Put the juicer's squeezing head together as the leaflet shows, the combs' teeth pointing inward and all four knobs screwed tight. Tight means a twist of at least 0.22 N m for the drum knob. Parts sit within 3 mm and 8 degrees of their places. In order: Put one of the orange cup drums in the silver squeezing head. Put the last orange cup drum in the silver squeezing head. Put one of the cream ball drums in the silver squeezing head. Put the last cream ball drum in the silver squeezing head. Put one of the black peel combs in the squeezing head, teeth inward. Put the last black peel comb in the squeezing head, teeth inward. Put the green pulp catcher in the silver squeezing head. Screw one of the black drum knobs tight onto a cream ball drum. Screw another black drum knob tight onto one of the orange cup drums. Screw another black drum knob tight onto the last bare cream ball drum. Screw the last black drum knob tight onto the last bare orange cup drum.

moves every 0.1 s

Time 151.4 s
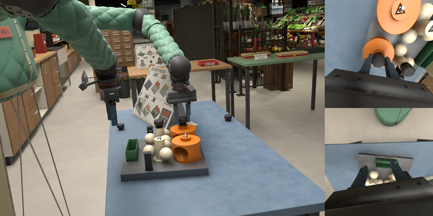C516 R448588525500600501467499594062e434480412 L513603552500600500400500493034e471501664

L498500504501555500500e503497492
L498500504501554500500e502499494
L498500504501554500500e502500494
L499500504500555499500e502499494
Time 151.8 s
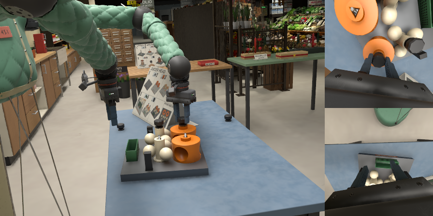C516 R448588525500600501467499594062e434480412 L512603552500600500428500569034e472499663

L499500504500554499500e502499494
L500500504501555499500e502499494
L500500504500554500500e502500494
L500500504500554500500e502500494
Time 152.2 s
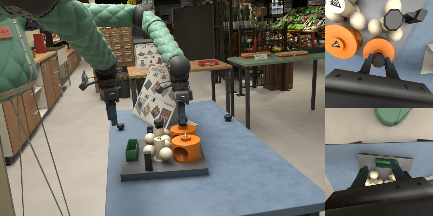C516 R448588525500600501467499594062e434480412 L511603553500600500503500600034e472496663

L500500503500553499500e502503493
L500500503500554499500
L500500503500551499500e502503493
L500500503500531499500
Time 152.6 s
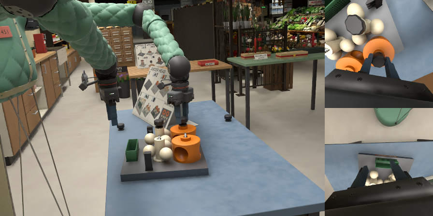C516 R448588525500600501467499594062e434480412 L511603554500600500574500568034e472495662

L500500502500510500500
hold
hold
L499500502500500500514
L499500502500500500512
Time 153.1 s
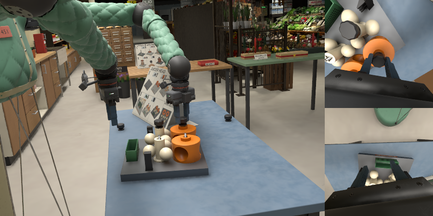C516 R448588525500600501467499594062e434480412 L511603554500600500580500560034e472495662

hold
hold
R498499503499499500500 L499498501500496499500
R497502514499493500500 L499498501500478499500e502505493
